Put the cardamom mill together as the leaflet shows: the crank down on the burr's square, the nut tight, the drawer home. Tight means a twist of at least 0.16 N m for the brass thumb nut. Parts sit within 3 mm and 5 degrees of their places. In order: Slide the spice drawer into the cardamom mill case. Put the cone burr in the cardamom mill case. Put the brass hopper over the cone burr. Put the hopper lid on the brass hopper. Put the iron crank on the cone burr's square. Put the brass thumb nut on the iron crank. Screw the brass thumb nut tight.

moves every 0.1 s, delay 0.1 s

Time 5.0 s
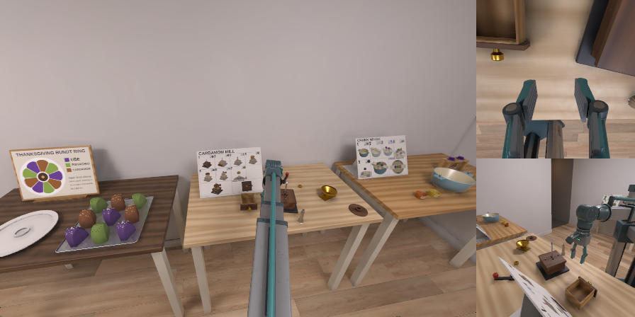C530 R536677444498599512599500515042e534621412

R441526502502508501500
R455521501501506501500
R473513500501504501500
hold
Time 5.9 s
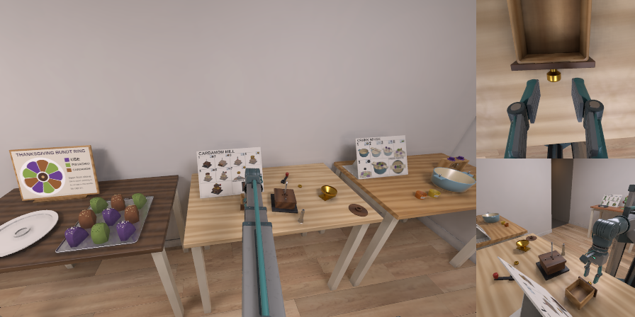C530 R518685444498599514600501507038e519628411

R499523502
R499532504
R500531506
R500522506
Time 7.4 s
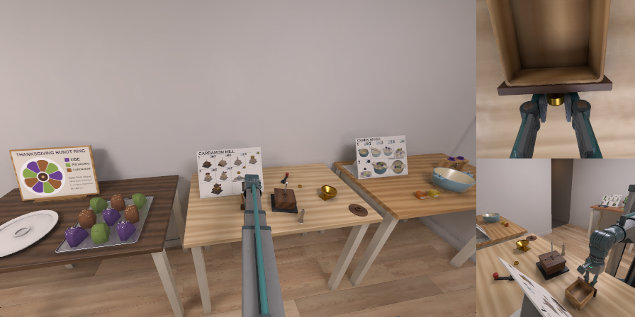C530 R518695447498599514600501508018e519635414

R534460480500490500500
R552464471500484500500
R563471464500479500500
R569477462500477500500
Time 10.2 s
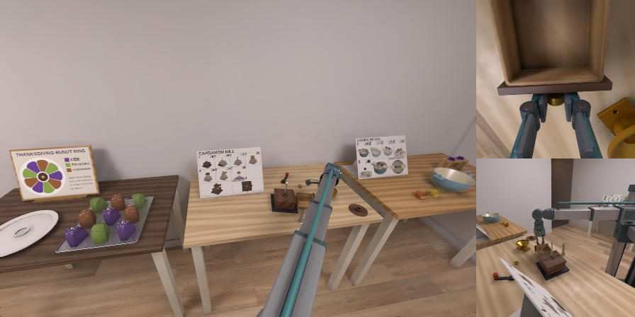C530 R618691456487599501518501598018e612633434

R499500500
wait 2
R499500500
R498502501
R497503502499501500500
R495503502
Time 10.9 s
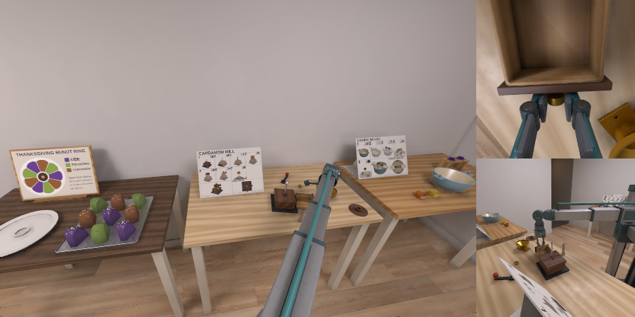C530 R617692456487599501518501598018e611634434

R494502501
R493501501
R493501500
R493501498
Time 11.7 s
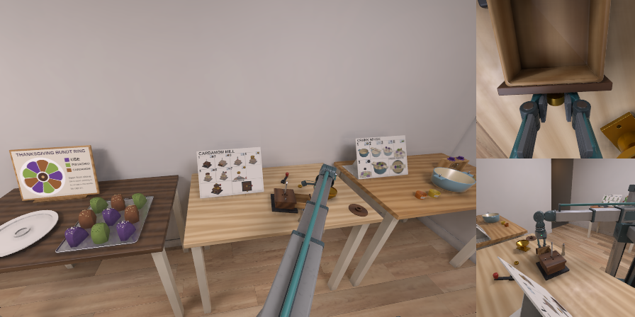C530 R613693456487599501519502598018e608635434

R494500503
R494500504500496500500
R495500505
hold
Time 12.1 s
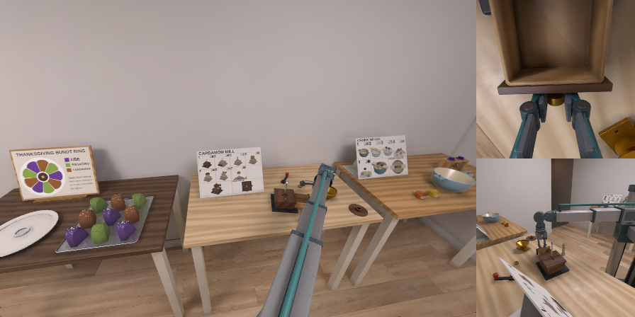C530 R611693457487599501516502599018e606635435

hold
hold
hold
R492500503500498501500
R484500506500496502500
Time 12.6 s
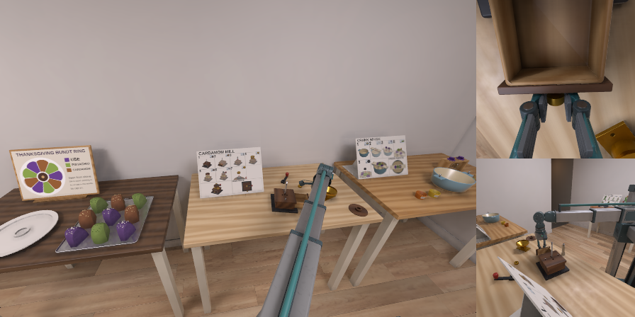C530 R611693458487599500515502599018e606635436

R474500508500496502500
R468500507500496501515
R464500506500498501514
R463501505
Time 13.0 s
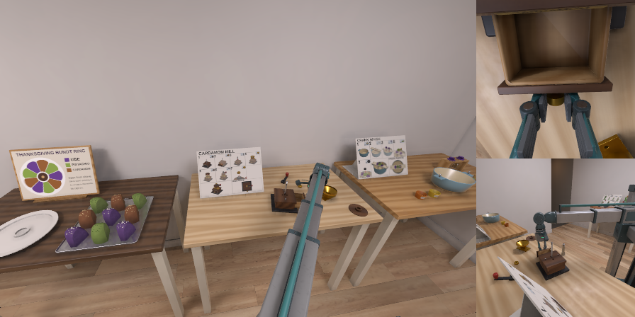C530 R603693460486599500510502599020e598635438

R468501503
R475500502
R482500502
R486500502
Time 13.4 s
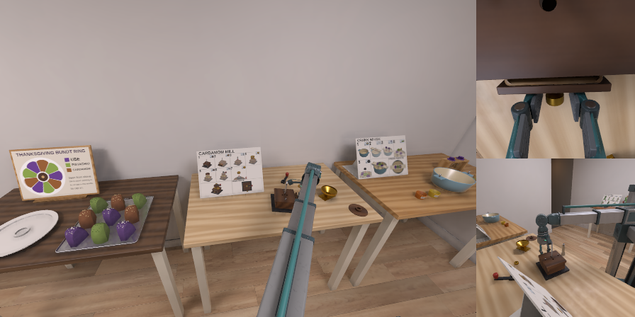C530 R593693461485599499510502599032e591635438

hold
R496500500
hold
R499500500
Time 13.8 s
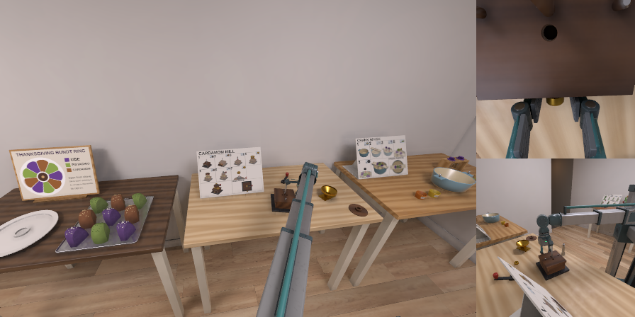C530 R591693461485599500510502599032e589635439

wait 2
R504491500
R508480498500501500500
R508462492500504499500
R505451481500509498500
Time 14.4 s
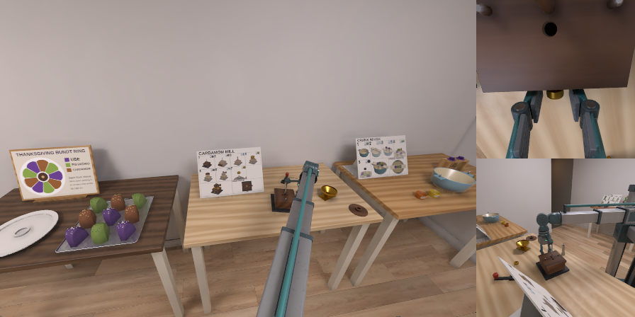C530 R592688460486599500511502599032e590630438

R497453462499519495500
R491462444499529493500
R488475432497536492500
R489484430497537492500
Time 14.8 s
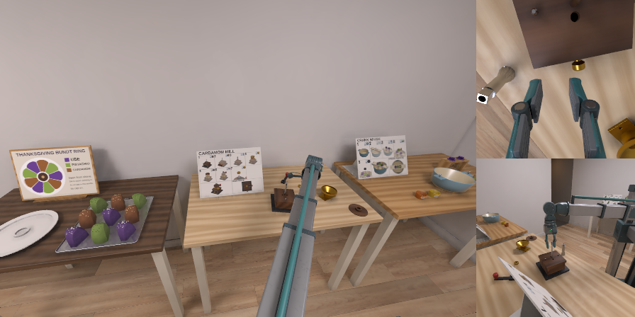C530 R590675446492600502537501593032e585619423

R492489441497532493500
R494492455497525495500
R496496473
hold
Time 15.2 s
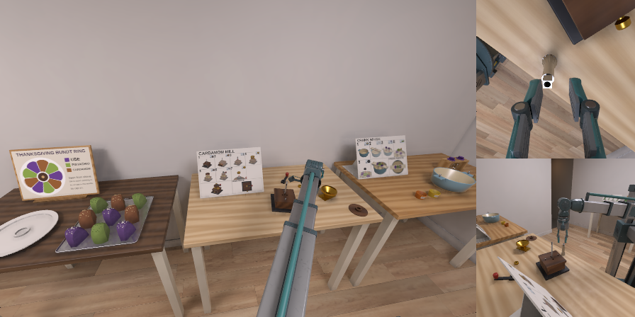C530 R588672430499600500563501578032e578616407

R499500496499503500500
hold
hold
hold
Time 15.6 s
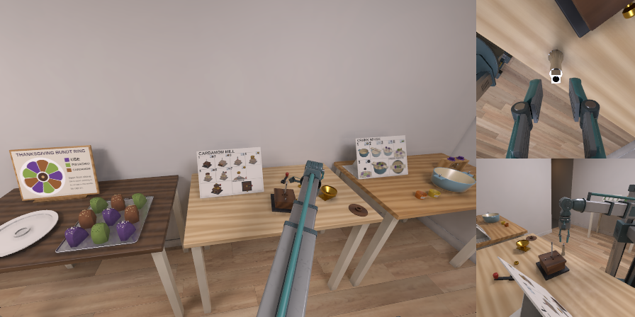C530 R588672429499600500565501576032e578616407

R500507501500500500497
R500514501500500500507
R500520501
R500521501
R500516500
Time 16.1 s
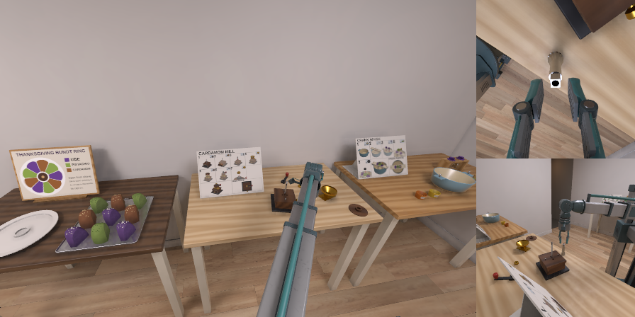C530 R588676429499600499565501576029e578620407

R500509500500500500471
hold
hold
hold
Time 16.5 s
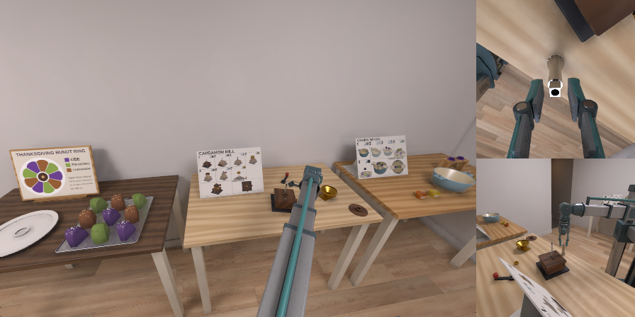C530 R588679429499600499565501576026e578622407

hold
hold
hold
hold
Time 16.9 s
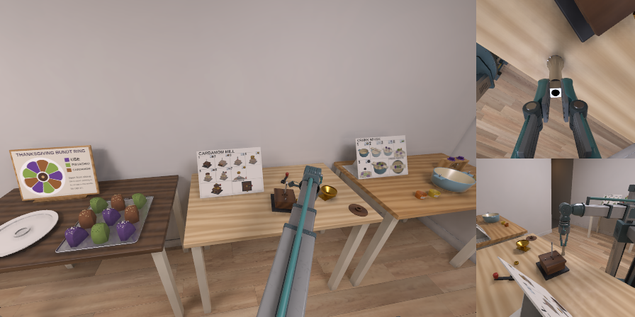C530 R588679429499600499565501576013e578622407

R498488502500502500500
R496475506500505500500
R492457515500513500500
R487444525500521500500
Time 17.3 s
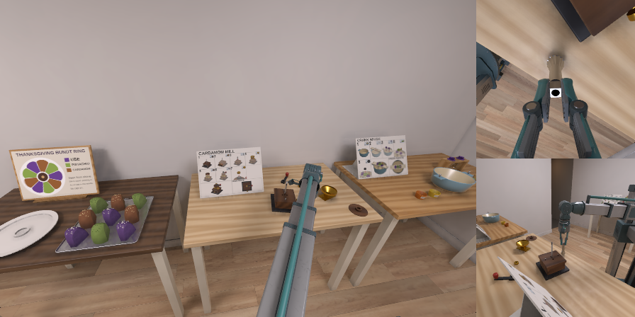C530 R587673431499600500569501572013e577617408

R484435534500528500500
R481430540500532500500
R478430545500535500500
R475432548500537500500
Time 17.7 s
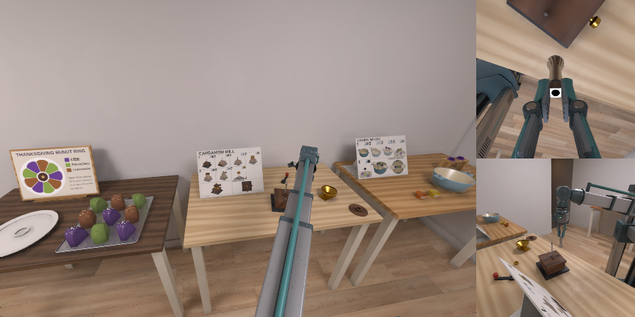C530 R581652443499600500589501546013e573599420

R473440552500540500500
R474450552500542500500
R478470544500536500500
R484487532500527500500
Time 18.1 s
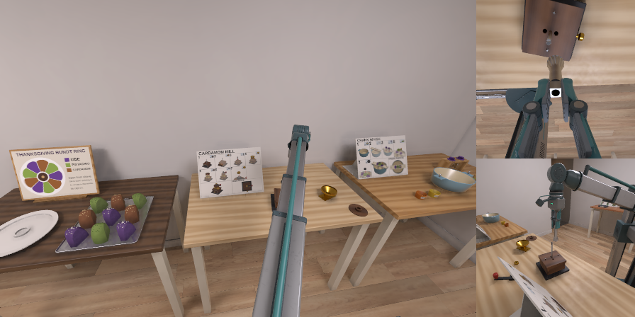C530 R573635459499600500600501505013e566583436

R491499518501516500500
hold
hold
R499500500
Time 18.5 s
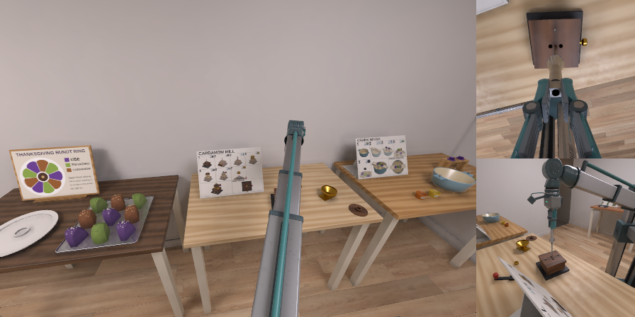C530 R571635464499600501600501491013e564583440

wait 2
R500500500
R501502501
R501504501
R501505501
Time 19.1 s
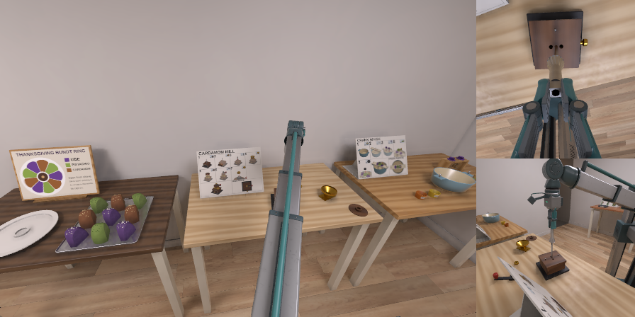C530 R571635464499600501600501491013e564584440

R500506501
R500506500
R500505500
R500504500
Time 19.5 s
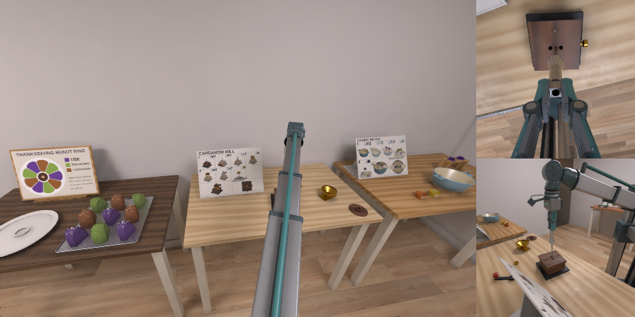C530 R571637464499600501600501491013e564585440

hold
hold
hold
R499510500
R499521500
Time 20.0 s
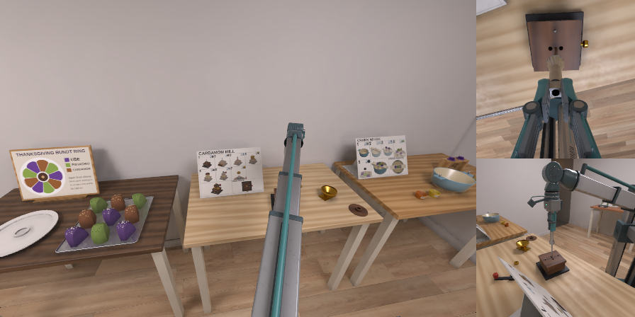C530 R571638464499600501600501491013e565586440

R499534500
R500542500500500501500
R500545500
R500545500
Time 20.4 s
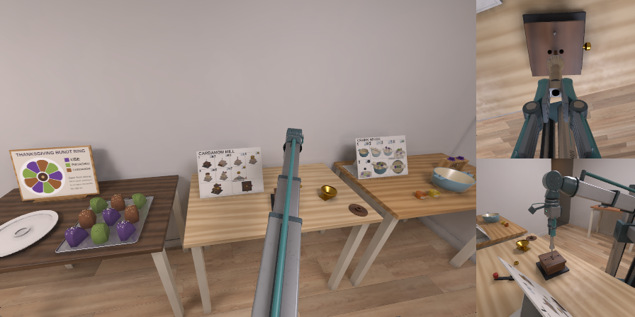C530 R571648464499600501600501491013e565597440

R500537500
R500528499500500500519
R500516499
hold
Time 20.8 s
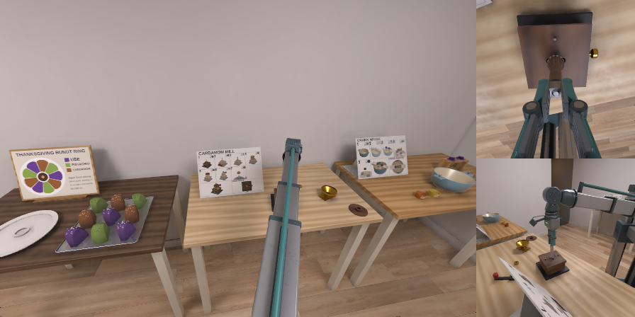C530 R571660464499600501600501491018e565606439

R500503500
hold
hold
hold
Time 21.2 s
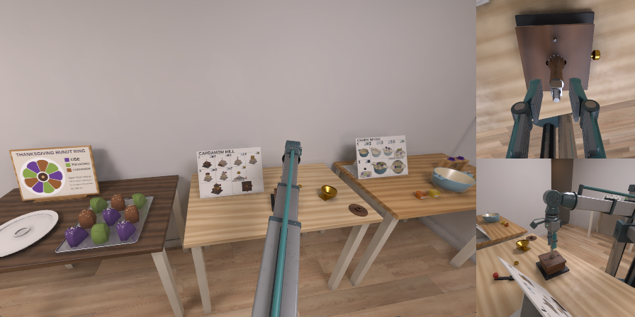C530 R571661464499600501600501491032e565607440

R500488500
R503476500500502501503
R517468499501510506503
R535471499502520511497
R554486499505531517500
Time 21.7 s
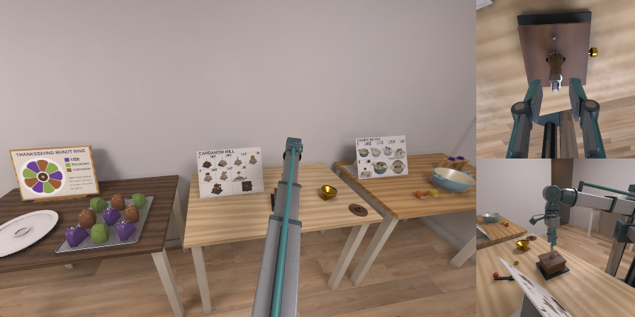C530 R573654464496600502599504486035e571600439

R565502499508539521495
R572518499511544522500
R576528499514545522500
R578533498517545520500
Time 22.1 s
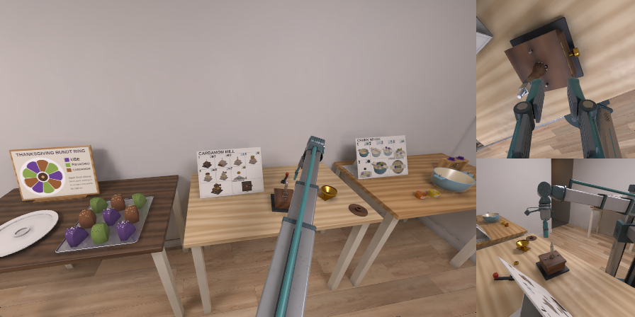C530 R593655464478596516581527448028e599604431

R580537498519545518500
R580539498521545515500
R580542498522544512503
R578544498523543509500
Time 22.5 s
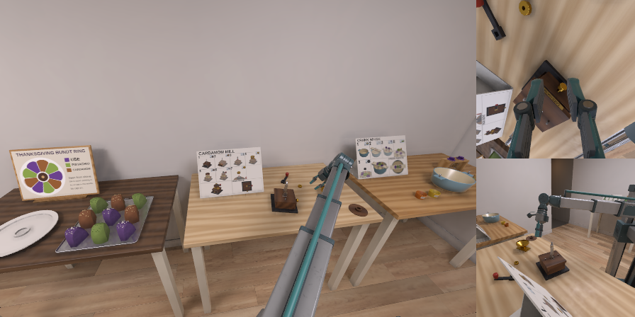C530 R619666464475585547541553426028e621621415

R573544498522540506500
R561537498519534503496
R546528498515526501500
R528517499509516500500
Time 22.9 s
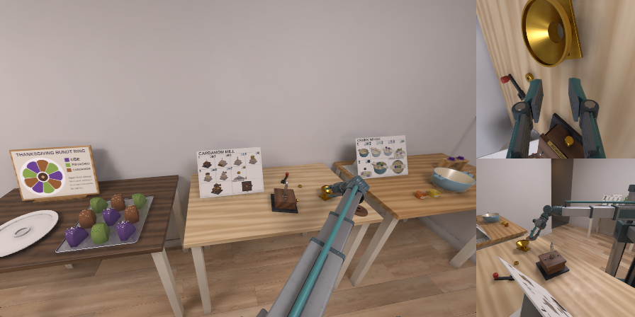C530 R640678464491572569508570429031e628635405

R513509499505508499500
hold
hold
hold
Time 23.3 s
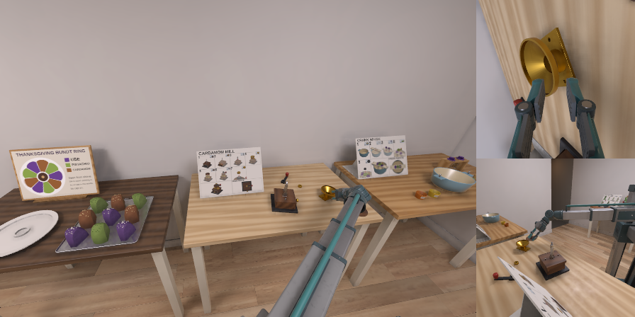C530 R647682464502565576498576435026e629642401

hold
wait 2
R500506508500500500497
R499512515
R500517521
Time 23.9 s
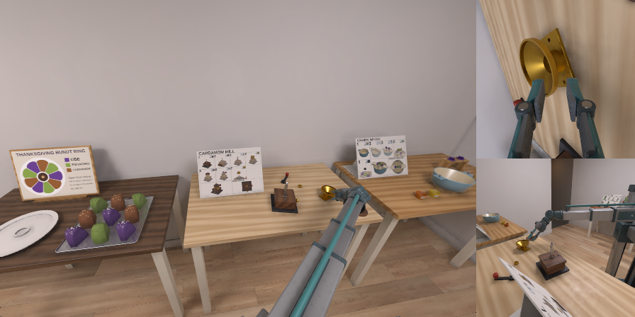C530 R647683465502565576499576435026e629643403

R500517521
R501512515
R501507508500500500477
hold
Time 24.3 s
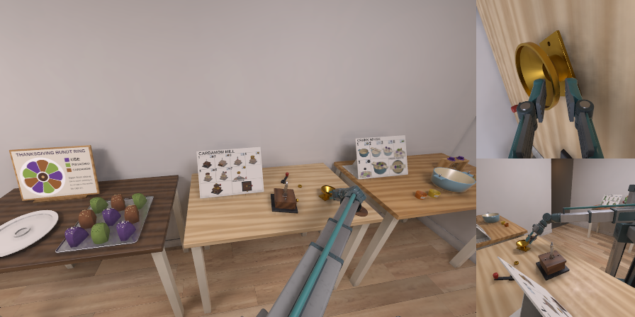C530 R647687471502565576499576435021e630647408

hold
hold
hold
hold
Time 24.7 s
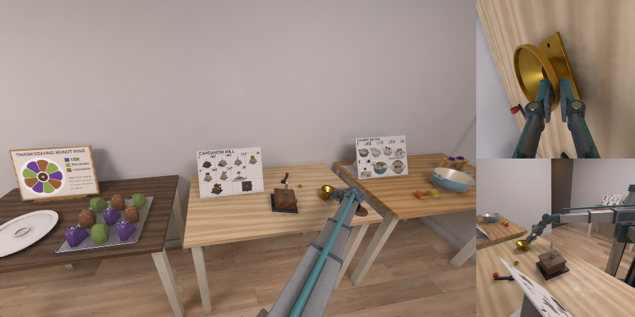C530 R647688471502566576499576435009e630648408

R500489500500500500500
R497477499500499500500
R484461498500493500500
R468450495501486500500
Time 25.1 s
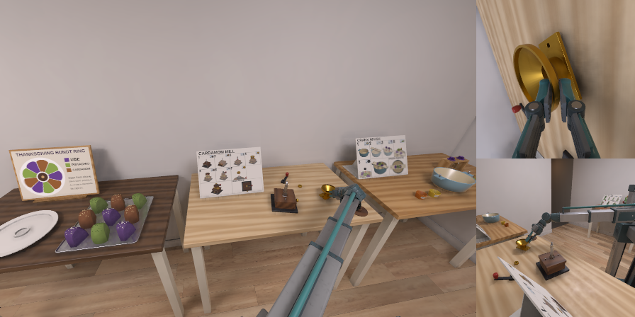C530 R646683471501566575500575434009e629643408

R453445493501480500500
R445443491501476500500
R439444490501474500500
R436444490501472500500
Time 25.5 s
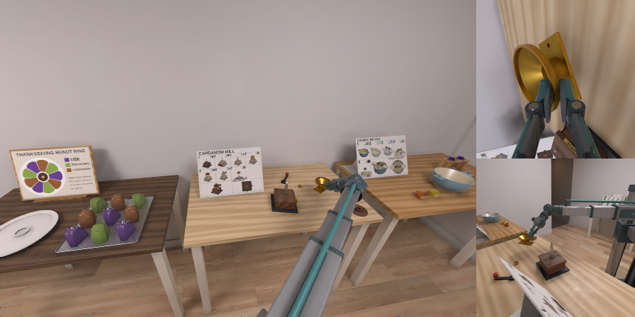C530 R630665468483566573516575436009e624628406

R434447489501471500500
R432451488501470500500
R430455487501469501500
R428459487501468501500
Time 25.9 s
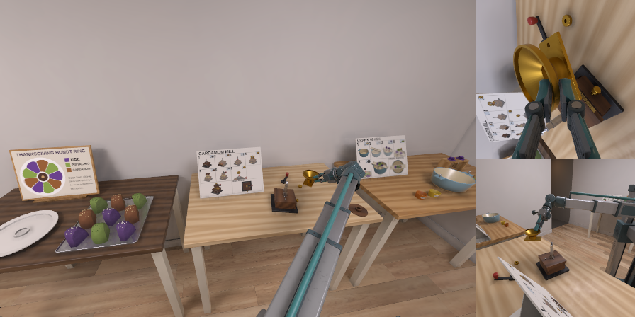C530 R608650465461566564535575444009e616614407

R427466486501467501500
R430473486500468501500
R443486489500474501500
R459498492500482501500
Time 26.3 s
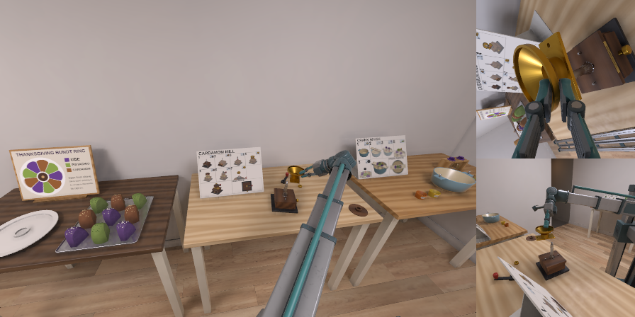C530 R586640460442566547552575459009e606606412

R477504495501490501500
hold
hold
R499500500
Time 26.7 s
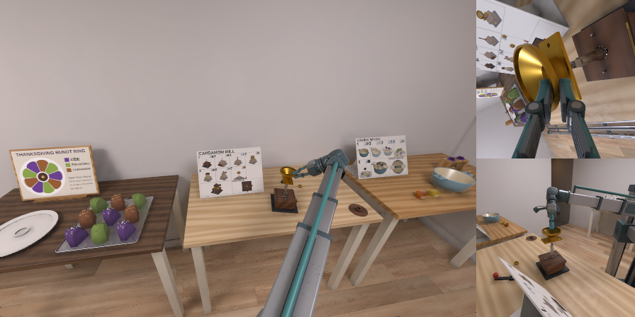C530 R580642459438566542555575464009e603607413

hold
hold
R501509500500499500500
R502520501
R502535501
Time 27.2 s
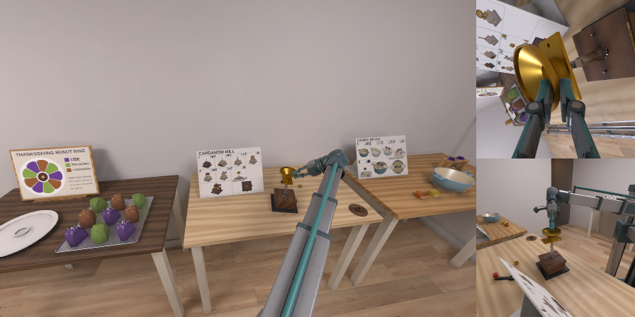C530 R580643459437566542555575464009e603609414

R502544501
R502547500
R501545499
R500538499
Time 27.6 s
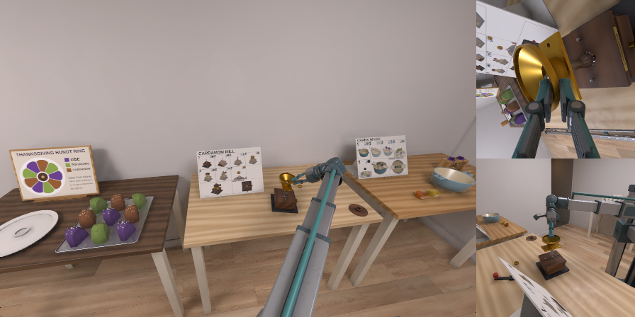C530 R581657459437566541555575464009e604621414

R500530499
R499519499
hold
hold
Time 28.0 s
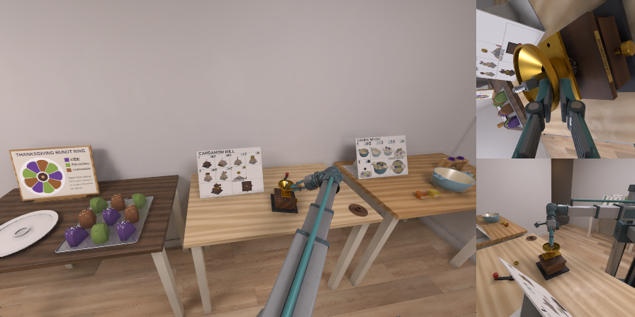C530 R580666459437566541555575464009e604628414

hold
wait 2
R501500499500499501500
R501502499
R501505499
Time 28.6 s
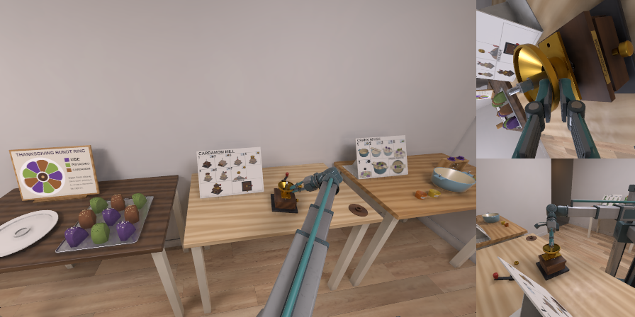C530 R580667459437566541556575464009e603629414

R500506499
R500507500
R499507500
R499507500
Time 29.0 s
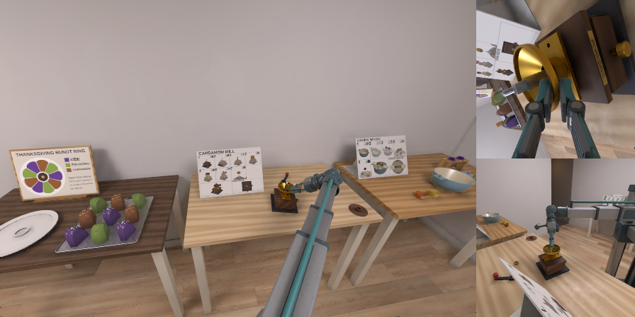C530 R580669459437566541555575465009e604630414

R499506500
R500503499501500500500
hold
R500501500
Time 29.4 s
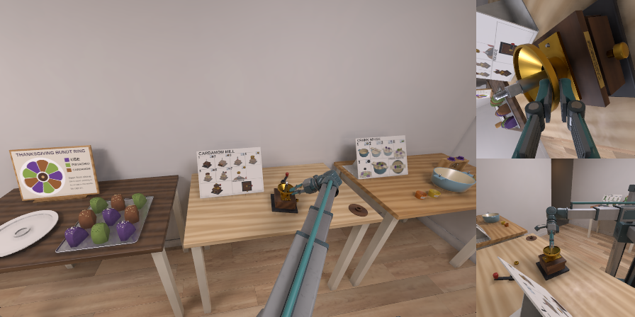C530 R580670459437566541556576465009e604632414

hold
hold
R500499500
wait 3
R500500500500500500517
hold
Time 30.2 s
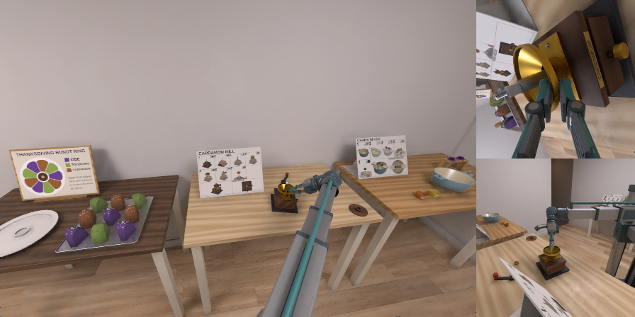C530 R580670459437566541556575465009e604632414

hold
hold
hold
hold
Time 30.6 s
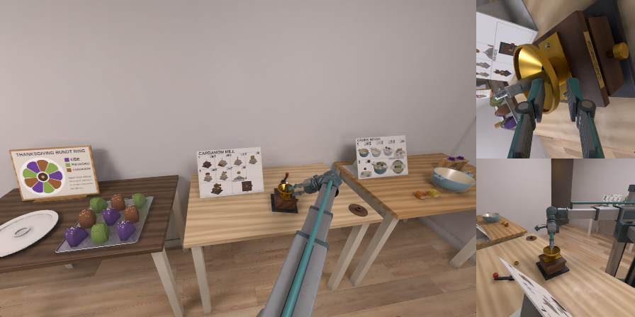C530 R580670459437566541556575465026e604632414

R503498498
R510492495
R523489492498500498506
R542492492495500493500
R560499493492499488512
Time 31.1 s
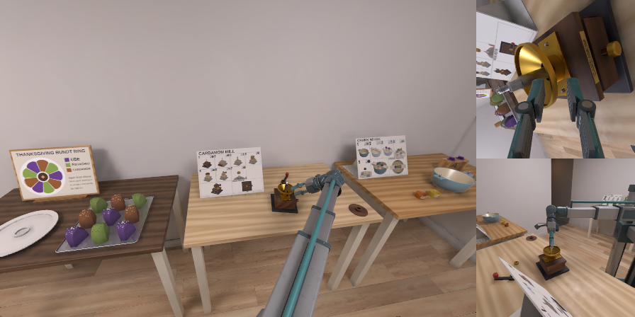C530 R586668457438568540557574464032e608629413

R573505494490499485500
R579509494490499483505
R581513493489500482500
R581514493489500482504
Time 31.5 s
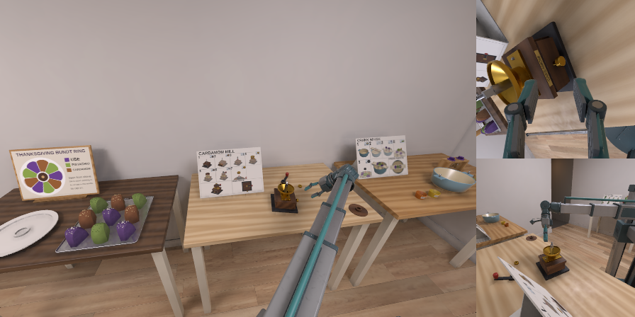C530 R610671455451581532569559457043e623624417

R582516494488500482500
R582516495488499482503
R583518495488499481500
R583518496489499481500
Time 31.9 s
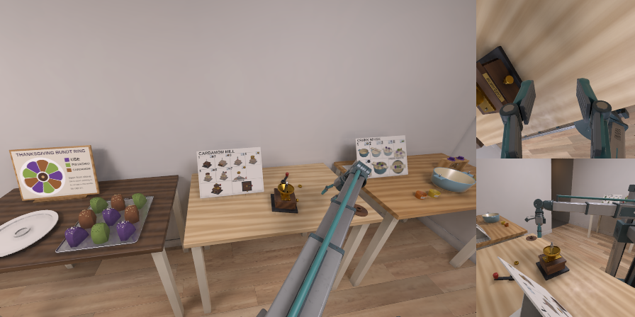C530 R636676453467592520579538452050e639623422

R582520496489499481500
R581521496489500482500
R579522496489500482500
R572521497490500484506
